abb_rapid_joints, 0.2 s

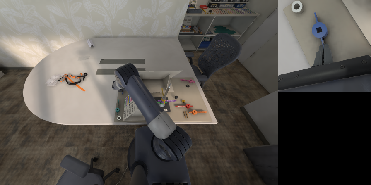R joints -38 73 66 -48 31 -89, 590 311 28, 48 -11 -87, -22 -98 0, 2. Torso joints 545. Base. Head 0 56. Camera 12 155 818, 56 0 -83, 0 -100 0
MoveAbsJ [-38.4,72.8,66.0,-48.3,30.7,-88.8], vmax, fine, tool0;
g_MoveTo 1.7;
Set_torso [544.5];
Set_base [0.0,0.0,0.0];
Set_head [-0.1,56.1];

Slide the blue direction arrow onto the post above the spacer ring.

MoveAbsJ [-38.4,71.9,66.4,-47.7,31.0,-89.4], vmax, fine, tool0;
g_MoveTo 0.0;
